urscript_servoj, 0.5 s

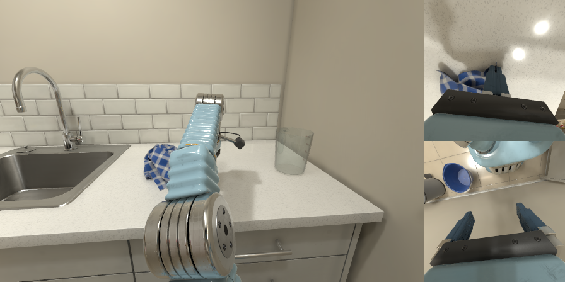R joints -18 -2 22 84 -15 110 37, 313 -138 941, 0 0 -100, 0 100 0, 94. L joints 30 -20 -37 66 -24 106 76, 8 591 926, -4 5 -100, -41 -91 -3, 2. Torso joints 253. Camera -21 94 1203, 9 95 -29, 100 -9 0
servoj([-0.3186, -0.0306, 0.3881, 1.4682, -0.2688, 1.9228, 0.6403]) # right
rq_move(0) # right
servoj([0.5299, -0.3476, -0.6532, 1.1590, -0.4119, 1.8570, 1.3350]) # left
rq_move(249) # left
set_torso([0.253])

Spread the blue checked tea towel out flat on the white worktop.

servoj([0.6091, -0.2823, -0.4558, 1.1082, -0.3638, 1.7862, 1.7347]) # left
rq_move(253) # left
